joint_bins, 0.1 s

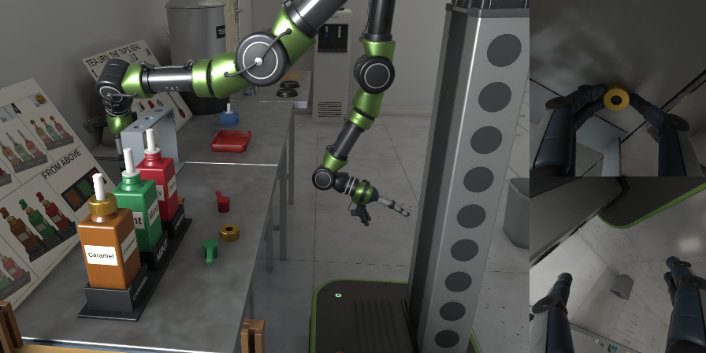R joints -5 -5 32 18 -102 35, 16 -206 525, -65 -15 -75, 69 -52 -50, 126, tips 0 -75 146, 12 74 147, -12 74 147. L joints -8 38 48 34 -63 120, 716 81 799, 0 0 -100, 53 -85 0, 29, tips 0 23 145, 12 -23 146, -12 -23 146. Torso joints 612. Base. Camera 239 1055 1217, 12 -91 -41, -99 -12 -2

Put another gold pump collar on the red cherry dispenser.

128 128 128 128 128 128 255 128 128 128 128 128 128 128 128 128 128 128 128 128 128 128 27 128 128 128 128 128 128 128 128 128 128 128 128 128
